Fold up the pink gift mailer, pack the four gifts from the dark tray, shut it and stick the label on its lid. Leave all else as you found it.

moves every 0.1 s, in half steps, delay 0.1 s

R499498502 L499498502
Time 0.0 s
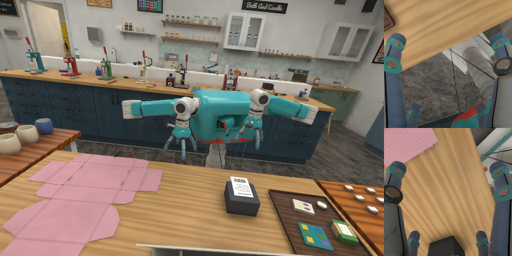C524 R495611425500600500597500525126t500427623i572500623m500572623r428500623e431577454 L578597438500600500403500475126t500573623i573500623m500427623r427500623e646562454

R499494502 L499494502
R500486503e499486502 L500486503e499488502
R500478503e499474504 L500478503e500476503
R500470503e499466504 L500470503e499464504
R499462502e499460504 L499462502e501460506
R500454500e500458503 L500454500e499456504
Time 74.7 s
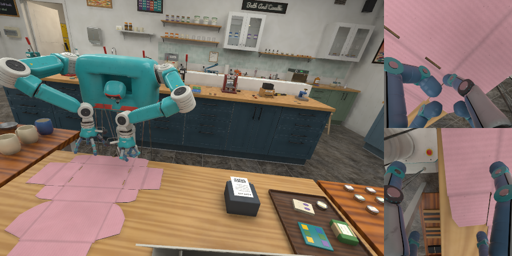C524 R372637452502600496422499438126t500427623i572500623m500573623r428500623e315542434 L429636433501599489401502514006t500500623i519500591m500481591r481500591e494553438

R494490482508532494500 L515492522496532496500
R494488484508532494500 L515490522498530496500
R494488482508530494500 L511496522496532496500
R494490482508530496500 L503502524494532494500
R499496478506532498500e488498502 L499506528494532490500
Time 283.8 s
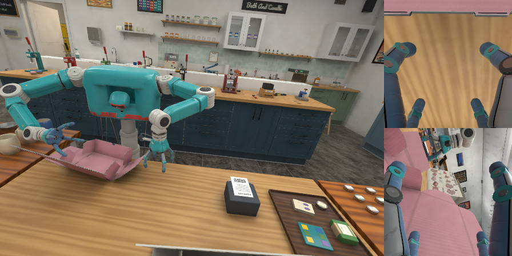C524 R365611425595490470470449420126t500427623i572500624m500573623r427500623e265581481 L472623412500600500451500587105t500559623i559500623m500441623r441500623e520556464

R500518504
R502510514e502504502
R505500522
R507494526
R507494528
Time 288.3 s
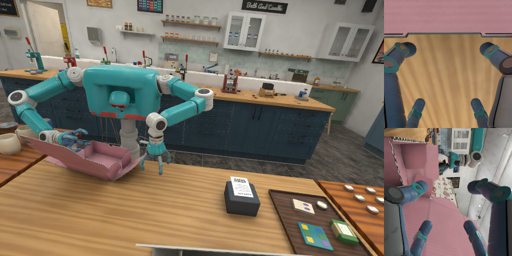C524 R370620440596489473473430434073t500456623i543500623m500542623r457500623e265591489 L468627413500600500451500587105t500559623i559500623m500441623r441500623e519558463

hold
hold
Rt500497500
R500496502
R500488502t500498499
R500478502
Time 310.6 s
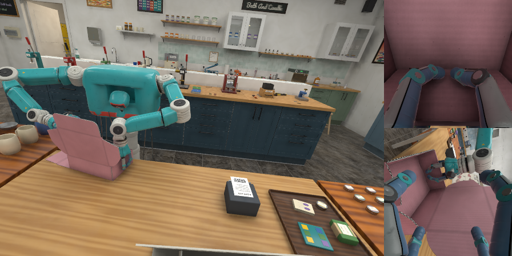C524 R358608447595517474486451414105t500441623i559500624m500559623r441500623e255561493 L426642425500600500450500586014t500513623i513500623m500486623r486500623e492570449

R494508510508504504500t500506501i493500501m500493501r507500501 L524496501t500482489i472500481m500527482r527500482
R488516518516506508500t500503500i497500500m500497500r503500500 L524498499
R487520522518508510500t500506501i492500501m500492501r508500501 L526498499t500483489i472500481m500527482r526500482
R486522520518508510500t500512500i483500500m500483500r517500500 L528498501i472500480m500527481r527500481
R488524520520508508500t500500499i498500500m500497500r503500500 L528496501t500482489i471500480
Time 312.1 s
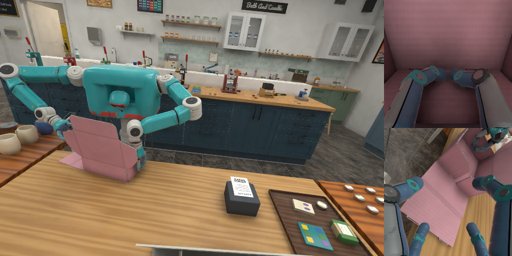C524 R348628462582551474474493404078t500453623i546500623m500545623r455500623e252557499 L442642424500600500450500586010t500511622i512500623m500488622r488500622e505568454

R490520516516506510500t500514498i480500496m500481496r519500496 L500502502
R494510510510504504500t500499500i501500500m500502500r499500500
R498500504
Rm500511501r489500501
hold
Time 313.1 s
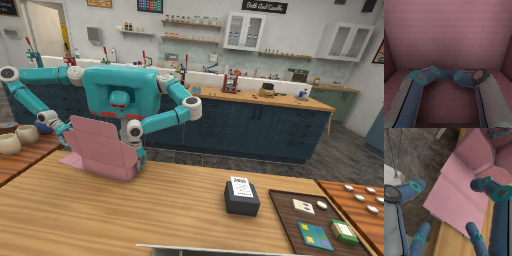C524 R347640464580556476471500404079t500454623i546500623m500546623r454500623e253564498 L442642424500600500450500586010t500511622i512500623m500488622r488500622e505568454

R504528500
R510508498
R524498493
R536496489
R540496491
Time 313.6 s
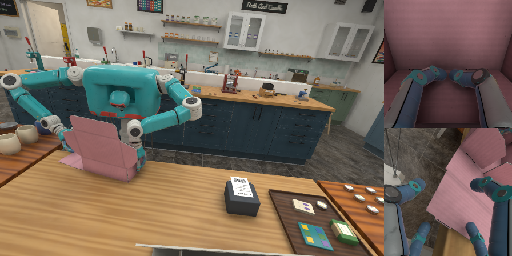C524 R352644463580556476471500404079t500454623i546500623m500546623r454500623e255572497 L442642424500600500450500586010t500511622i512500623m500488622r488500622e505568454

R536496491
R522494495
R508490498
R502480500500498500500
R498470500498496498500
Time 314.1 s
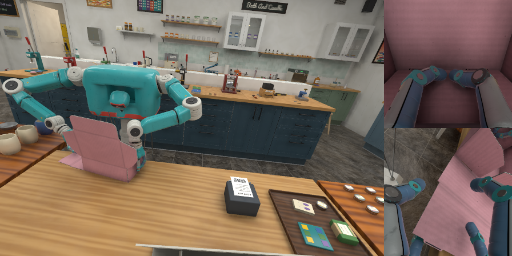C524 R357642461580556476471500404079t500454623i546500623m500546623r454500623e256575495 L442642424500600500450500586010t500511622i512500623m500488622r488500622e505568454

R498468500498496498500
R500468500500496498500
R504466498500492498500
R506464494500490498500
R506462492500490498500
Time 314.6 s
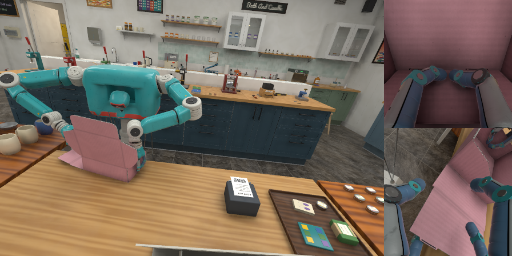C524 R357634461582554481477500403079t500454623i546500623m500546623r453500623e257564490 L442642424500600500450500586010t500511622i512500623m500488622r488500622e505568454

R508462492500490498500
R510460492500490498500 Li470499477m501529478r529499479
R514458490500488500500 Li470499477m501529478r528499479
R516458490500486500500 Li470499478m501529479r528499480
R518460488500486500500r502500500 Li470499478m501529479r528499480
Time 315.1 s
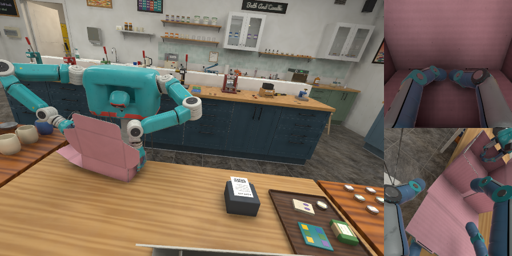C524 R360624458584553490488500401079t500454623i546500623m500546623r452500623e263547478 L442642424500600500450500586010t500511621i512500623m500488622r488500622e505568454

R520462486500486502500r503500501 Li470499478m501529479r529499480
R524464485498488502500 Li470499478m501529478r529499479
R526466487500488502500r504500500 Li470499478m501530478r529499479
R526468489500488502500r505500500 Li470499478m501530478r529499479
R530470487500490502500 Li470499478m501530478r529499479
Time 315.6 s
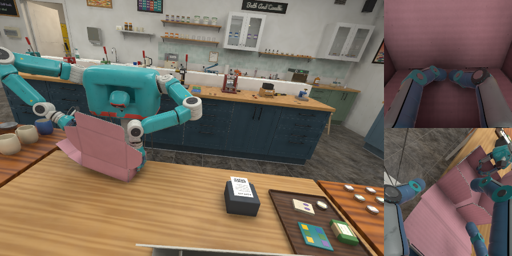C524 R366615455584555499499500400079t500454623i546500623m500546623r452500623e275532469 L442642424499600500450500586010t500511621i512500623m500487623r488500623e505568454

R532474485500492504500r505500500 Li470499478m501530478r529499479
R534476485498494504500 Li470499478m501530478r529499479
R530478487498494504500 Li470498478m501530478r529498479
R518484492 Li470498478m502530478r529498479
R506492498r503500500 Li470498478m502530478r529498479
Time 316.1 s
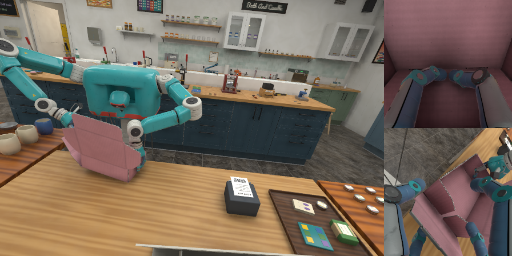C524 R373610452582558504505500400079t500454623i546500623m500546623r455500623e285524464 L442642424499600500450500586010t500511621i512500623m500487623r488500623e505568454

Li470498478m502530477r529498479
Lt500483489i470498478m502530477r529498479
Rr502500500 Li470498478m502530477r529498479
R496500502 Li470498478m502530477r529498479
R480506502 Li470498478m502530477r529498479
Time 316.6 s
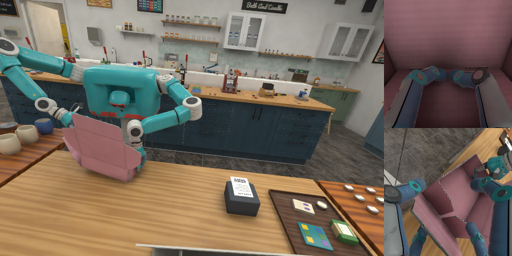C524 R373610452582557504505500400079t500454623i546500623m500546623r455500623e284525464 L442642424499600500450500586010t500511621i512500623m500488623r488500623e505568454

R464512505500500502500 Li470498478m502530477r529498479
R458512505r501500500 Li470498478m502530477r529498479
R460512507500502502500 Li470498478m502530477r529498479
R460514505e477508523 Li470498478m502530477r529498479
R458514507500502502500t500498500i503500500m500502500r498500500e475508525 Li470498478m502530477r528498479
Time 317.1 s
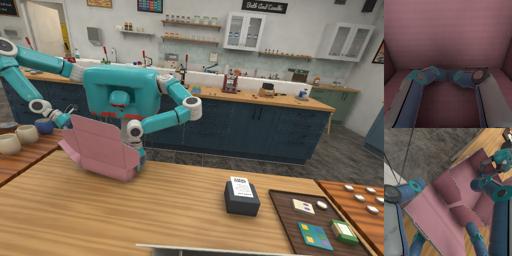C524 R363615453581558503504500400079t500454623i546500623m500546623r455500623e279525468 L442642424500600500450500586010t500511621i512500623m500488623r488500623e505569454

R462510507500502506500e479500523 Li470498478m502530477r528498479
R466504507500502512500t500496500i504500500m500504500r495500500e486490518 Li470498478m502530477r528498479
R466506507500502514500i503500500m500504500 Li470498478m502530477r528498479
R468506505498502512500t500496500i504500500m500505500r495500500 Li470498477m502530477r528498479
R470508505498504512500t500497500 Li470498477m502530477r528498479
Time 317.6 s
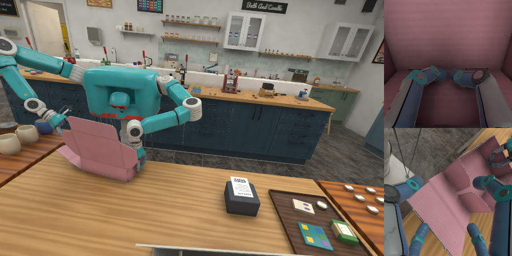C524 R353618454576565501502500400088t500449623i550500623m500550623r450500623e276523473 L442642424500600500450500586010t500511622i512500623m500488622r488500622e505569454

R472506505498500512500t500497500i503500500m500503500r497500500e492492512 Li470498477m502530477r528498479
R480502502494484510500e498494506 Li470498477m502530477r528498479
R486500500488472510500i502500500r498500500e508492496 Lt501483489i470498477m502530477r528498479
R490498498486468508500m500501500e514490492 Lt501483489i470498477m502530477r528498479
R490496496486468508500t500499500m500501500e516488492 Lt501483489i470498477m502530477r528498479
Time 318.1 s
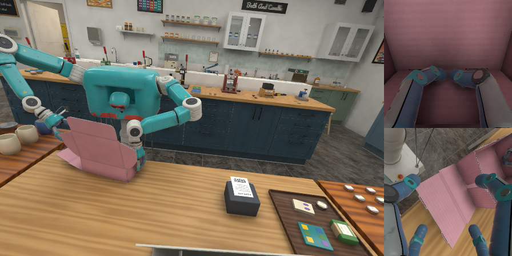C524 R347619454569572507518493402093t500447623i553500623m500553623r446500623e276521474 L442642424500600500450500586010t500511622i512500623m500488622r488500622e505569454

R490498498486466508500i501500500e516490492 Lt501483489i470498477m502530477r528498479
R490498498486466508500t500499500i501500500m500502500r499500500e516490490 Lt501483489i470498477m502530477r528498479
R490498498486468508500m500501500e516490490 Lt501483489i470498477m502530477r528498479
R490498498486468508500t500499500i502500500m500502500r499500500 Lt501483489i470498477m502530477r528498479
R490498498486466506500i501500500m500501500 Lt501483489i470498477m502530477r528498479
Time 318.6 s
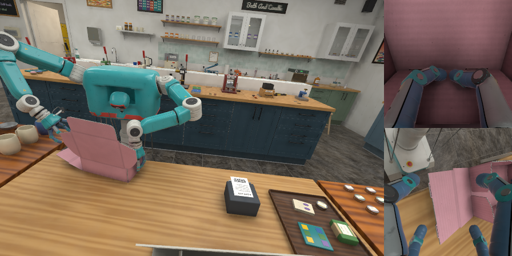C524 R344620454559579517548483414096t500445623i554500623m500555623r446500624e280518471 L442642424500600500450500586010t500511622i512500623m500488622r488500622e505569454

R490498498486466506500t500499500i501500500m500501500r498500500 Lt501483489i470498477m502530477r528497479
R490498498486468508500t500499500e516492494 Lt501483489i470498477m502530477r528497479
R490498498486468508500t500499500i501500500m500501500e514492494 Lt501483489i470498477m502530477r528497479
R490498498484468508500e516490494 Lt501483489i470498477m502530477r528497479
R490498498486468508500t500499500i502500500m500502500e516490496 Lt501483489i470498477m502530477r528497479
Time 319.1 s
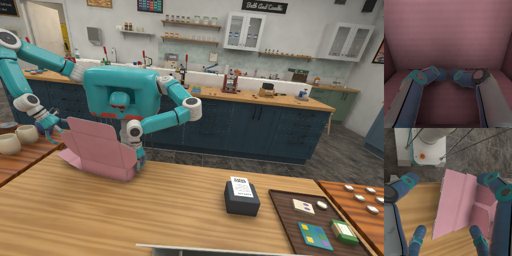C524 R341620453547585522573477436098t500444623i555500624m500556623r444500624e285515469 L442642424500600500450500586010t500511622i512500623m500488622r488500622e505569454

R490498500486468508500m500501500e510496496 Lt501483489i470498477m502530477r528497479
R492498500486466508500t500499500m500501500r499500500e506498498 Lt501483489i470498477m502530477r528497480
R492498500486468508500t500499500m500501500e504498498 Li470498478m502530477r528497480
R490498500486468508500t500499500i501500500r498500500e502498500 Lt501483490i470498478m502530477r528497480
R490498498486468506500m500501500e500498500 Lt501483490i470497478m502530477r528497480
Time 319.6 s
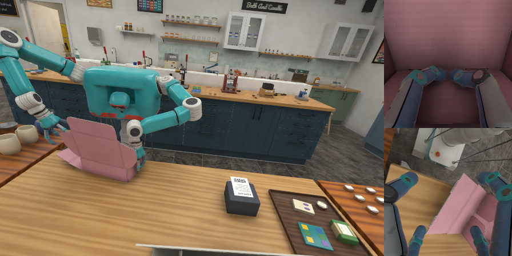C524 R338621453533592523591477464101t500443623i557500624m500557623r443500624e286514469 L442642424500600500450500586010t500512622i512500623m500488622r488500622e505569454

R490498500486466506500t500499500i501500500m500501500e500500500 Lt501483489i470497477m502530477r528497480
R490498500486466508500e500500502 Lt501483489i470497477m503530477r528497480
R490498500486468508500t500499500i502500500m500502500r499500500e498500502 Lt501483489i470497477m503530477r528497480
R490498500486468508500t500499500e496502502 Lt501483489i470497477m503530477r528497480
R490498498486468508500t500499500r499500500e494502500 Lt501483489i470497477m503530477r528497480
